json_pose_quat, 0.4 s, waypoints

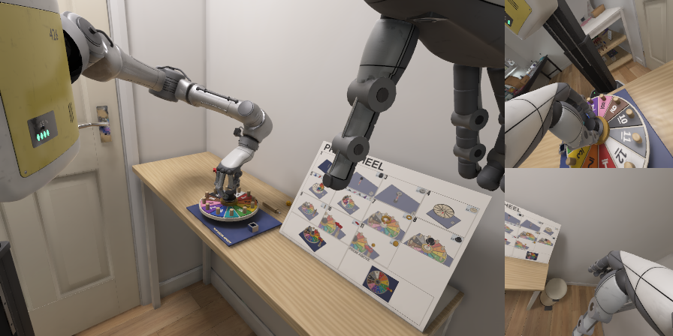R 515 -332 438, 0 0 -100, 100 0 0, 104, tips 9 -10 133, 25 112 135, 7 113 135, -11 113 131. L 446 340 83, 0 -1 -100, 77 64 0, 24, tips 15 -30 135, 25 -68 135, 7 -72 136, -11 -44 65. Base. Camera 359 -525 519, 17 91 -38, 99 -16 5
{"right": {"position": [0.515, -0.332, 0.438], "rotation": [0.001, -0.707, -0.707, 0.001], "gripper": 0.104, "thumb": [0.009, -0.010, 0.133], "index": [0.025, 0.112, 0.135], "middle": [0.007, 0.113, 0.135], "ring": [-0.011, 0.113, 0.131]}, "left": {"position": [0.446, 0.340, 0.083], "rotation": [0.004, 0.427, 0.904, -0.002], "gripper": 0.024, "thumb": [0.015, -0.030, 0.135], "index": [0.025, -0.068, 0.135], "middle": [0.007, -0.072, 0.136], "ring": [-0.011, -0.044, 0.065]}, "base": [0.000, 0.000, 0.000]}

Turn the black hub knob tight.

{"right": {"position": [0.514, -0.333, 0.438]}, "left": {"position": [0.445, 0.338, 0.082], "rotation": [-0.001, 0.213, 0.977, 0.001], "gripper": 0.028, "thumb": [0.015, -0.029, 0.134], "index": [0.025, -0.071, 0.135], "middle": [0.007, -0.075, 0.136], "ring": [-0.011, -0.045, 0.065]}, "base": [0.000, 0.000, -0.001]}
